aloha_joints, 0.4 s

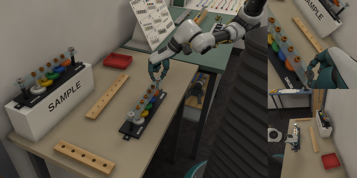R joints -26 22 125 -6 -69 45, 307 -347 90, 0 0 -100, 87 -49 0, 7, tips 8 30 125, 22 61 126, 7 44 73, -10 40 66, -21 40 60. Torso joints 450. Base. Camera 765 300 608, -38 -71 -59, -88 47 0
[-0.457, 0.386, 2.176, -0.102, -1.208, 0.787, 0.08, 0.008, 0.030, 0.125, 0.022, 0.061, 0.126, 0.007, 0.044, 0.073, -0.010, 0.040, 0.066, -0.021, 0.040, 0.060, 0.450, 0.000, 0.000, 0.000]

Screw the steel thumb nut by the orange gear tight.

[-0.457, 0.384, 2.177, -0.104, -1.210, 0.786, 0.00, 0.016, 0.027, 0.125, 0.015, 0.063, 0.126, 0.007, 0.044, 0.073, -0.010, 0.040, 0.066, -0.021, 0.040, 0.060, 0.450, 0.000, 0.000, 0.000]
